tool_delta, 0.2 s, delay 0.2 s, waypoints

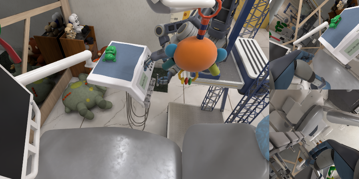R 197 938 967, -98 16 -12, 14 12 -98, 12, tips 13 22 105, 18 48 106, 3 45 106, -10 40 102. L 106 519 630, 0 100 0, 99 0 -17, 81, tips 13 10 103, 18 -89 104, 3 -89 105, -11 -90 102. Camera 1752, 0 73 68, 100 0 0

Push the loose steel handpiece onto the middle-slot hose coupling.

R493514516502498494488t498515495i499493497m501495497r500498499 L500500500
